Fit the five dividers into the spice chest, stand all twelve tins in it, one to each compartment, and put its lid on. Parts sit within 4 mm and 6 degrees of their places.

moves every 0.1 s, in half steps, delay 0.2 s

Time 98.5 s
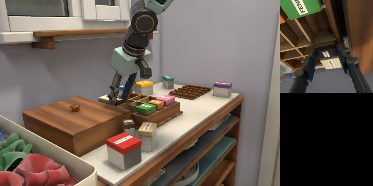C516 R480555428471586542431512428047e558435368

R500500500500500500508
hold
hold
R500492500
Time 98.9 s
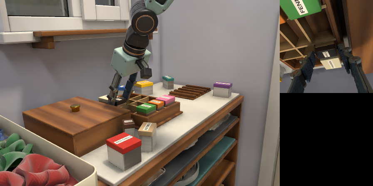C516 R480555428471586542431512428056e558435368

R500478500
R504462483496504499500
R510450458491512493500
R515456437484524490486
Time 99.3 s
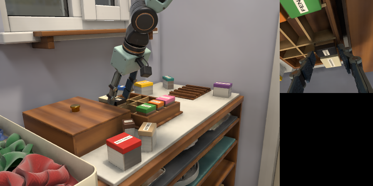C516 R480552428471586542431512429055e561432369

R517474425476534487500
R516490419467538485500
R518498418463542485500e491508518
R518504416464542489500e491508518
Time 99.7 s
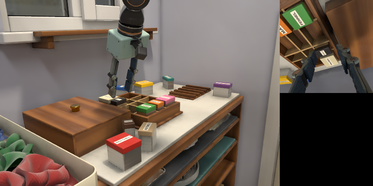C516 R483543414485593534419508442041e564430368

R518506418464542491500
R515512425469536495500
R514522433475528498500
R511526450482518499500
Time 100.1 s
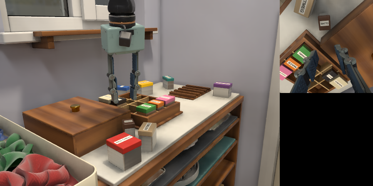C516 R486544396499599511405502468041e562431370

R506524475
R501518492496504499500
R500510498
R500502500500500500500
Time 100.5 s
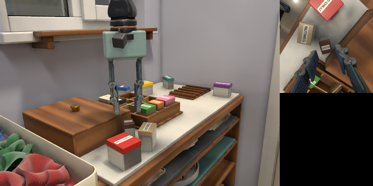C516 R488549387500600501402501479041e561432371

hold
hold
R500508500
R502518500
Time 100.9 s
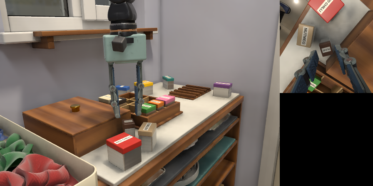C516 R488549387501600500402501479041e561432371

R502526500
R500528500
R500526500500500502500
R500518500
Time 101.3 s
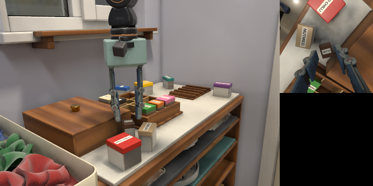C516 R489554387501600500402501479041e559434371

R500508500
R500504500
hold
R500502500500500500477
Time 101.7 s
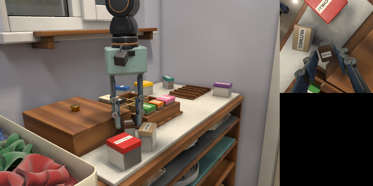C516 R488557387500600500402500479041e558434371

R500500500
hold
hold
hold
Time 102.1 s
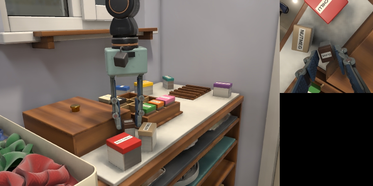C516 R488557387500600500402500479029e558434371

hold
hold
hold
R500486500
R500466500
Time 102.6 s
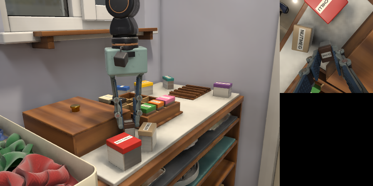C516 R488557387500600500402500479028e558434371

R500434500
R501410504500502500500
R500410530500514498500
R499430563500530498500
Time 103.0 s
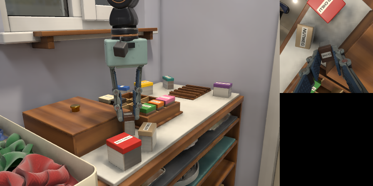C516 R488547387499600500402500479028e564429370

R496458592498546498500
R495482602498554500500
R494496608500560500500
R496502608502562500500
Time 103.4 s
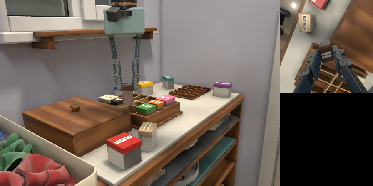C516 R488534402500600500400500506028e564430376

R496506606502558500500
R495508602502552500500
R496514592502542500500
R497520573502530502500
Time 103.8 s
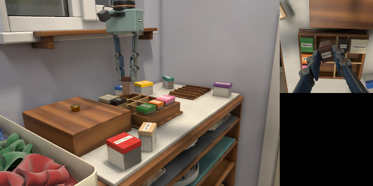C516 R487534425501600500412501548028e558438384

R498522543502514502500
R499520518500506502500
R499510504
hold
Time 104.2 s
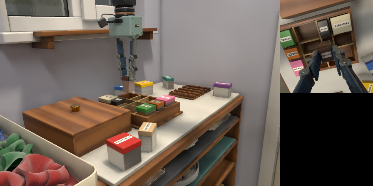C516 R487539439501600500423501564028e555443390

hold
R500500500
R500504500
R500514500
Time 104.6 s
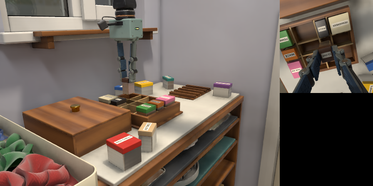C516 R487539439500600500424500564028e555443390

R498526500
R498530500502500500500
R500528500
R502524500
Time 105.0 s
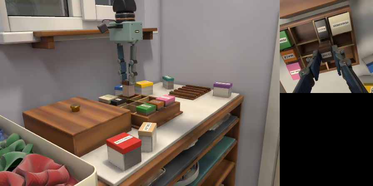C516 R487543439501600500423500564028e554445390

R500524502
R500526500
R500530500
R500530500
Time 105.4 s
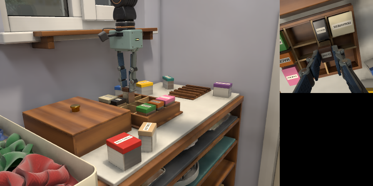C516 R487549439501600501423500564028e553446390

R500526500
R500518500
R500508500
R500502500
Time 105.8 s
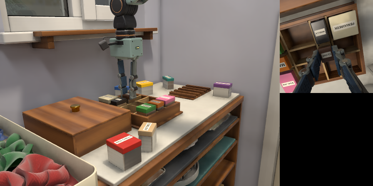C516 R487555439501600501423500564028e551448391

hold
hold
R498502500500500500515
R498502500500500500509
R500500500
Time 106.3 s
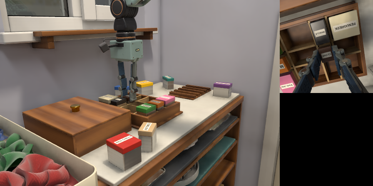C516 R487555439500600501423500564028e551449391

hold
R500492500
R500478500
R508460513500496500500
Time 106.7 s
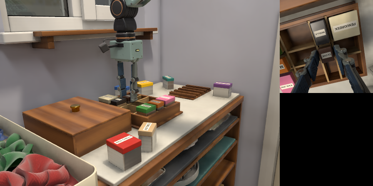C516 R487556439500600501423500564037e551448391

R521444533502492498500
R537450559505486495510
R551468581509476493500
R561486596511468492500
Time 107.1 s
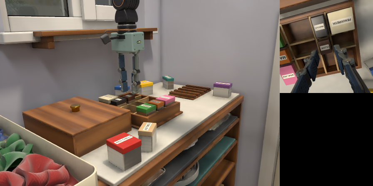C516 R490546444501600502421500561037e555445392

R562494600513464492500
R559498596515462494500
R557500595517460493500
R559500596519458495500
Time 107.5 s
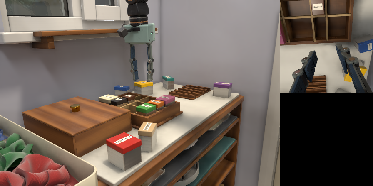C516 R503543465505599511408500540047e560443399

R559500596520456497500
R559498594518458497500
R561500598518460499500
R559504596518464499500
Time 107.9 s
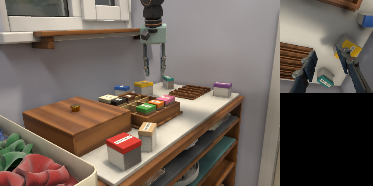C516 R516543486502597526400500508047e567440405

R557506599516466502500
R548512588512472502500
R537518573509480503500
R522522553506488501500
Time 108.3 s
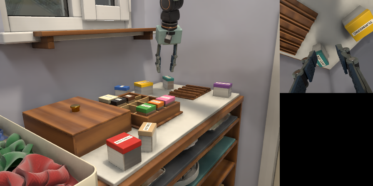C516 R529544507493593536402500481047e576440415

R511522531
R500516512
R499506504
hold
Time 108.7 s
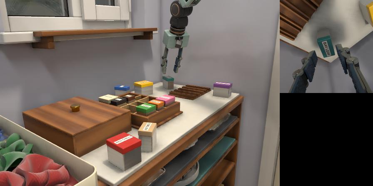C516 R533549517490592539403500474047e578444420

hold
hold
R499514504
R496528511
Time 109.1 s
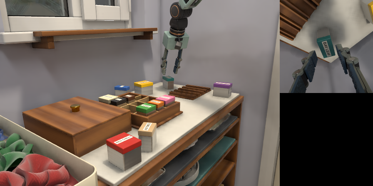C516 R533549517490592539403500474047e578444420

R496534515
R496530513
R497522509
R497516507
